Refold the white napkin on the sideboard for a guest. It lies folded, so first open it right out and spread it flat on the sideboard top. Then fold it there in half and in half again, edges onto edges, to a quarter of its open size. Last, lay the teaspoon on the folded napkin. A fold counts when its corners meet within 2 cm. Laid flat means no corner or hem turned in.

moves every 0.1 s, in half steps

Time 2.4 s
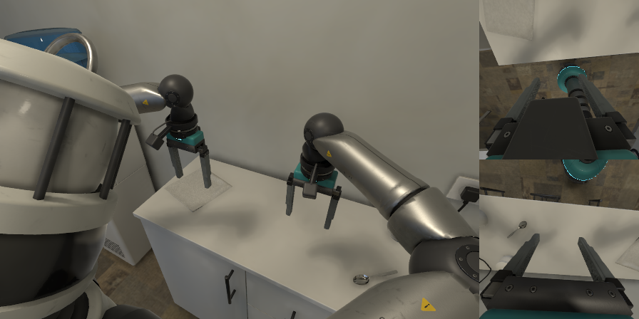C536 R537615347500600500413500548080e556565283 L467604371500600499588500452080e400555366

L500500500500500500484
L499506507
L495514518502498499500
L491530536
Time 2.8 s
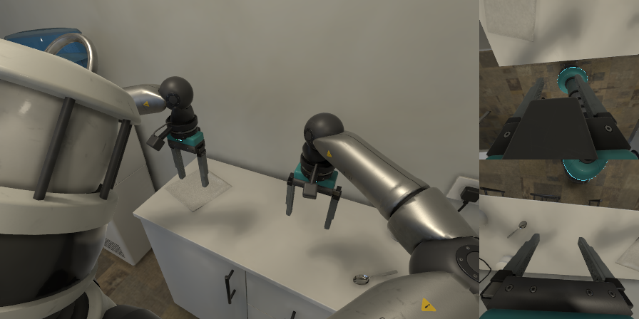C536 R537615347500600500413500548080e556565283 L467606373500600500588500453064e400556366

L486544554504496498500
L484556566505496497500
L483562573507496496500
L480564577508494498500
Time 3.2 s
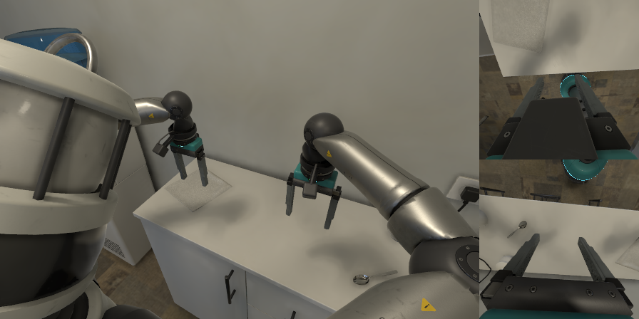C536 R537615347500600500413500548080e556565283 L463618388502600504590500455064e397562368

L480564577506494499500
L482564576505494497500
L482564576507494496500
L480564577507496496500
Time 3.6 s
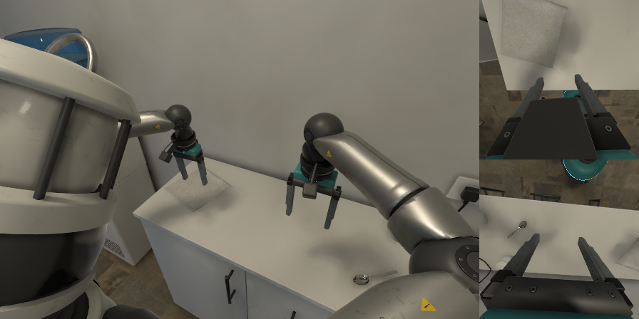C536 R537615347500600500413500548080e556565283 L459632405504600508591500459064e396570369

L481566579507496496500
L482564576508494498500
L482564576508494498500
L484564572505496497500
